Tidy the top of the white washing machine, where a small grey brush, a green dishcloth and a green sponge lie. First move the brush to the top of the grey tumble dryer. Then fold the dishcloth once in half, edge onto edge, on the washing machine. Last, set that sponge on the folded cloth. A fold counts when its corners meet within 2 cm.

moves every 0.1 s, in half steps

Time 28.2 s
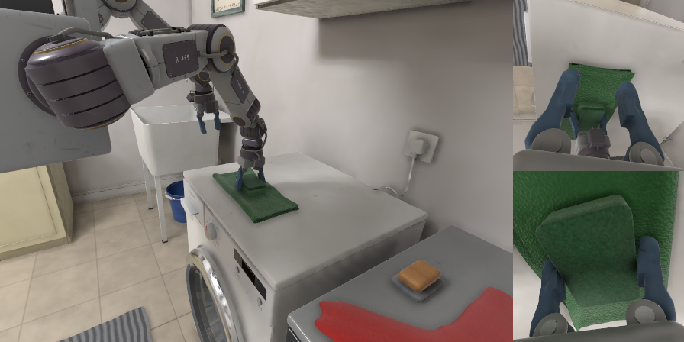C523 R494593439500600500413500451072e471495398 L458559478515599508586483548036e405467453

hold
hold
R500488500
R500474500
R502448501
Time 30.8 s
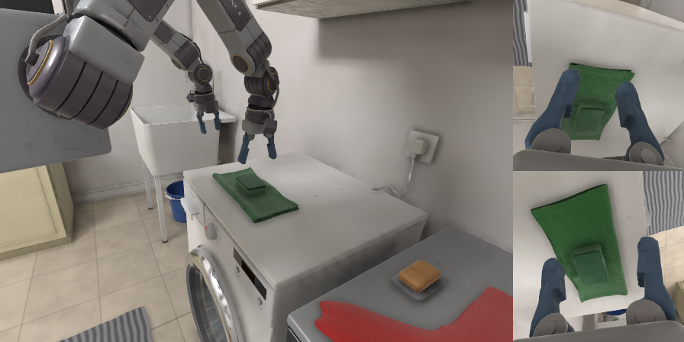C523 R498558407500600500413500451072e466459376 L458559478515599508586483548036e405467453

done
